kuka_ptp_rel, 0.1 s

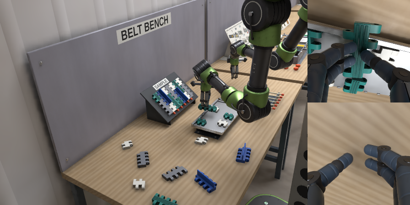R joints 18 21 73 -17 -58 -153, 625 -426 890, 0 -1 -100, -76 65 0, 16, tips 0 -17 145, 12 16 146, -12 16 146. L joints -13 -3 111 32 -83 129, 453 75 930, 0 0 -100, 38 -93 0, 6, tips 0 11 146, 12 -11 147, -12 -11 147. Torso joints 719. Base. Camera -418 1143 1641, 70 -56 -45, -66 -75 -8

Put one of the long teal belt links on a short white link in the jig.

L: PTP_REL {A1 -3.13, A2 1.22, A3 -1.31, A4 -0.60, A5 0.57, A6 1.12}
L: GRIP(0.0)
